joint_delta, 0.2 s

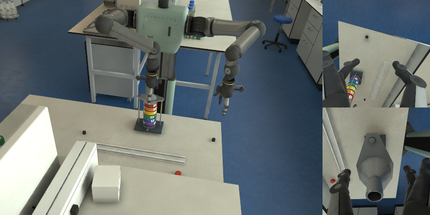R joints 103 6 -112 116 -66 2 15, 377 11 239, 0 0 -100, -100 -4 0, 126, tips 0 -73 146, 23 101 131, 0 74 147, -23 99 132. L joints 122 65 -128 104 -79 11 -44, 484 426 313, -1 -1 -100, 98 19 -1, 79, tips 0 49 145, 23 -102 129, 0 -48 147, -23 -102 129. Torso joints 883. Base. Camera 1762 244 1162, -81 -10 -58, -17 98 7

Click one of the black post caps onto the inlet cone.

R506506504506497505500500t500502499i500502499m500497500r500503497 L500500500500500500500501t500500500i500500500m500500500r500501500 B500500500
